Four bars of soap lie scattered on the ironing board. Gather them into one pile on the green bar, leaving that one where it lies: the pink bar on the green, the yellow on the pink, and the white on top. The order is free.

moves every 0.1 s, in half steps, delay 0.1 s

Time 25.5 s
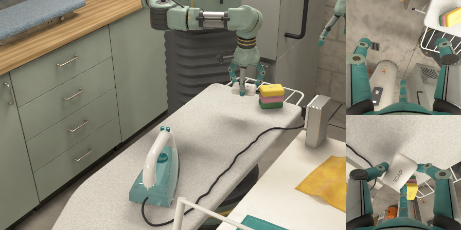C531 R555698626499600500525500597064t500456646i533519646m467519646e486641648 L637666640501600500402501482142t500582647i571459647m429459647e652623708

R604480570499458498500
R596482566500456500500
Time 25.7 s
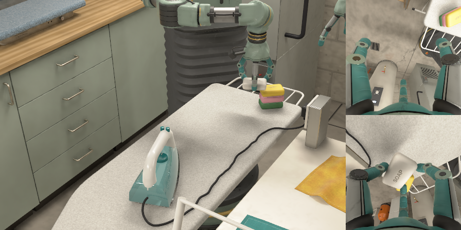C531 R565696631499600500514500599064t500456647i533519646m467519646e494640650 L637666640501600500402501482142t500582647i571459647m429459647e652623708

R575490552500460500500
R554496540500466500500
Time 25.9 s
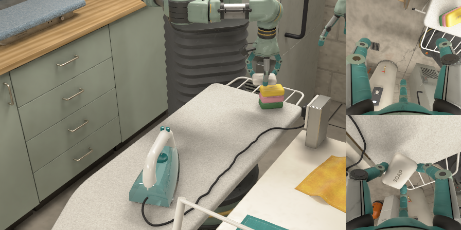C531 R573695636499600500502500600064t500456647i533519646m467519646e502638652 L637666640501600500402501482142t500582647i571459647m429459647e652623708

R531500524499478498500
hold
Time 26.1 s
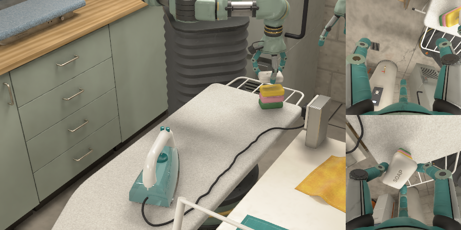C531 R577695639499600500492500600064t500456647i533519646m467519646e507637654 L637666640501600500402501482142t500582647i571459647m429459647e652623708

hold
hold
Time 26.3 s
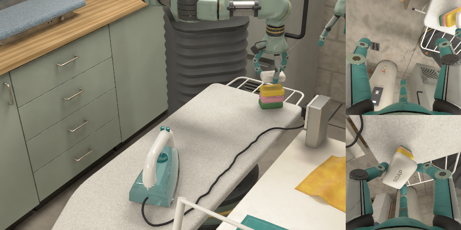C531 R579695640499600500489500599064t500456647i533519646m467519646e509637655 L637666640501600500402501482142t500582647i571459647m429459647e652623708

hold
hold
R499512504
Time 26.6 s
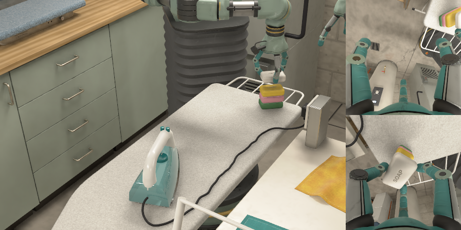C531 R579695640500600500489500599064t500456647i533519646m467519646e509637655 L637666640501600500402501482142t500582647i571459647m429459647e652623708

R499526504
R497534505m503492499
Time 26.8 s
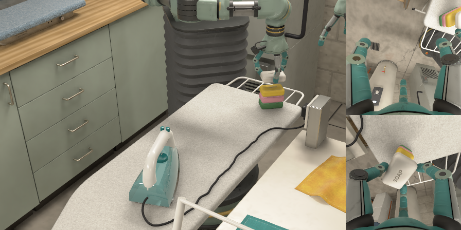C531 R579696640500600500489500599064t500456647i533519646m467519646e509638655 L637666640501600500402501482142t500582647i571459647m429459647e652623708

R497534503500502500500
R497524503
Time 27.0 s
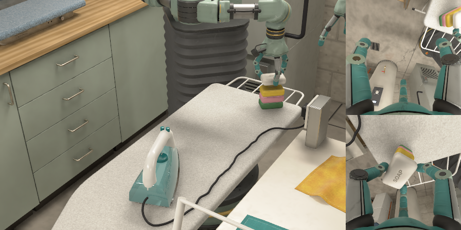C531 R579699640500600500489500599064t500456647i533519646m467519646e509640655 L637666640501600500402501482142t500582647i571459647m429459647e652623708

R497518503t500509499i497494499m503495499
Rt500503500i499498500m501498500
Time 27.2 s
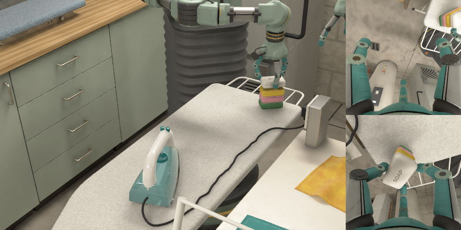C531 R579701640500600500490500599064t500456647i533519646m467519646e509641655 L637666640501600500402501482142t500582647i571459647m429459647e652623708

R497500503t500499500i501500500m499500500
Rt500498500i502501500m498501500
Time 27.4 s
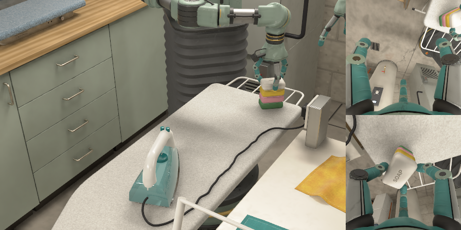C531 R579703640500600500490500599064t500456647i533519646m467519646e509642655 L637666640501600500402501482142t500582647i571459647m429459647e652623708

Rt500497500i503501500m497502500
Rt500496500i504502500m496502500
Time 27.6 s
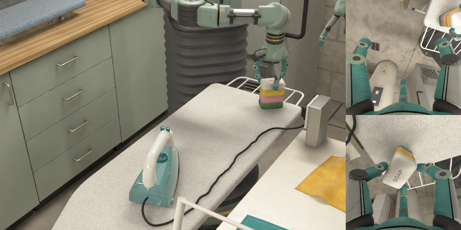C531 R579702640500600500490500599067t500454647i534520646m467520646e509642655 L637666640501600500402501482142t500582647i571459647m429459647e652623708

Rt500489500i513507500m487507500
Rt500489500i515508500m485508500
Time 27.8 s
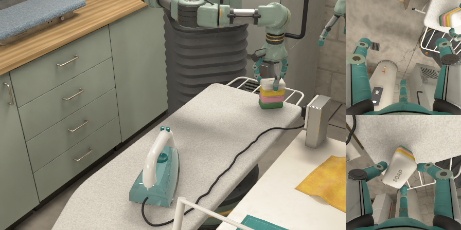C531 R579702640500600500490500599071t500452647i535521646m465521646e509642655 L637666640501600500402501482142t500582647i571459647m429459647e652623708

Rt500493500
hold
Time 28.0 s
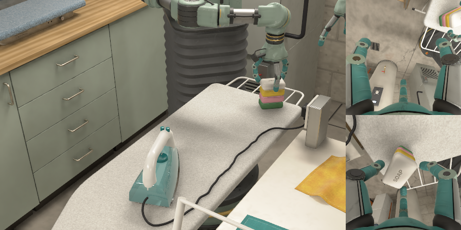C531 R579702640500600500490500599089t500444647i544525647m456526647e509642655 L637666640501600500402501482142t500582647i571459647m429459647e652623708

R497490503
R495476504
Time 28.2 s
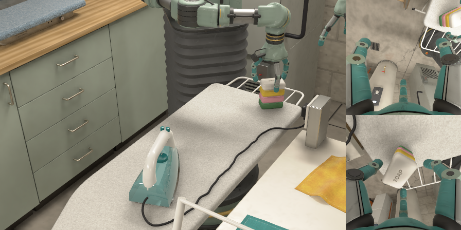C531 R579702640500600500490500599098t500442647i549528646m451529647e509642655 L637666640501600500402501482142t500582647i571459647m429459647e652623708

R488454508
R476432516e479466494
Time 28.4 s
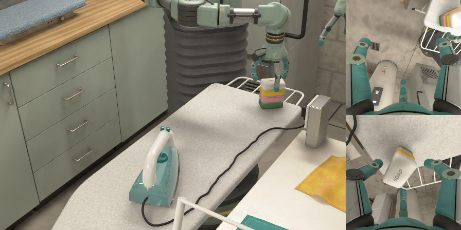C531 R579702640500600500490500599099t500442647i550529646m450529646e509642655 L637666640501600500402501482142t500582647i571459647m429459647e652623708

R460418527
R441410539
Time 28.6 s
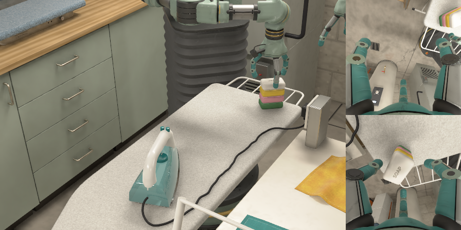C531 R578697641500600500490500599099t500442647i550529646m450529646e508639654 L637666640501600500402501482142t500582647i571459647m429459647e652623708

R427414548
R418422553
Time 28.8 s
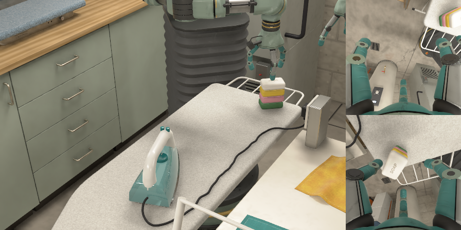C531 R574690644500600500490500599099t500442647i550529646m450529646e504635653 L637666640501600500402501482142t500582647i571459647m429459647e652622708

R422434552
R433450546
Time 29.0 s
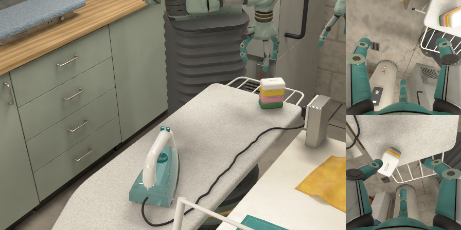C531 R568684648500600499490501599099t500442647i550529646m450529646e497631652 L637666640501600500402501482142t500582647i571459647m429459647e652622708

R452466534
R471482522501500502500
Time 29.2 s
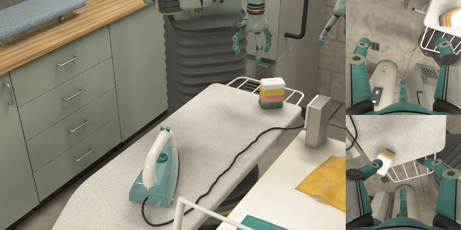C531 R562679651500600499490501599099t500442647i550529646m450529646e492628651 L637666640501600500402501482142t500582647i571459647m429459647e652622708

hold
R495496504
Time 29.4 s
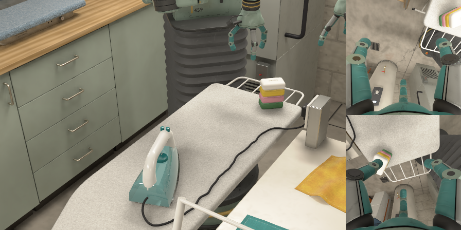C531 R559677654500600499490501599099t500442647i550529646m450529646e489627650 L637666640501600500402501482142t500582647i571459647m429459647e652622708

hold
hold
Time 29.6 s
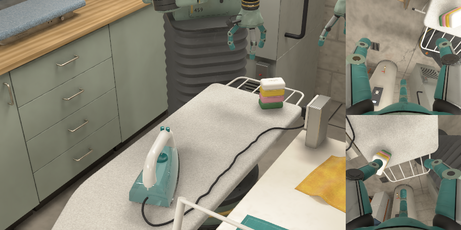C531 R559677654499600500490500599099t500442647i550529646m450529646e489627651 L637666640501600500402501482142t500582647i571459647m429459647e652622708

hold
hold
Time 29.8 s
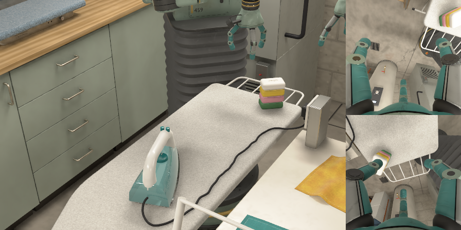C531 R559677654499600500490500599099t500442647i550529646m450529646e489627651 L637666640501600500402501482142t500582647i571459647m429459647e652622708

hold
hold
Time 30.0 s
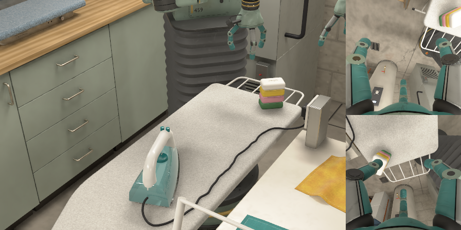C531 R559677654499600500490500599099t500442647i550529646m450529646e489627651 L637666640501600500402501482142t500582647i571459647m429459647e652622708

hold
hold
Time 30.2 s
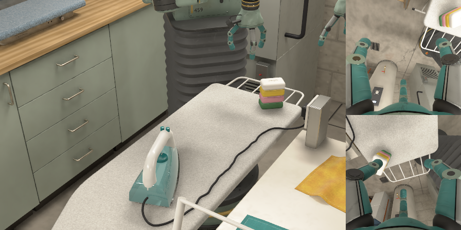C531 R559677654499600500490500599099t500442647i550529646m450529646e489627651 L637666640501600500402501482142t500582647i571459647m429459647e652622708

hold
hold
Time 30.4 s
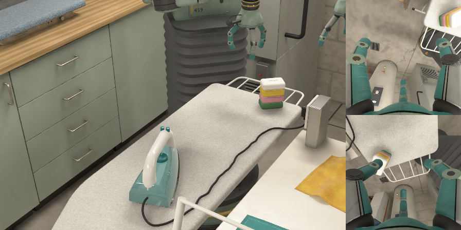C531 R559677654499600500490500599099t500442647i550529646m450529646e489627651 L637666640501600500402501482142t500582647i571459647m429459647e652622708

done
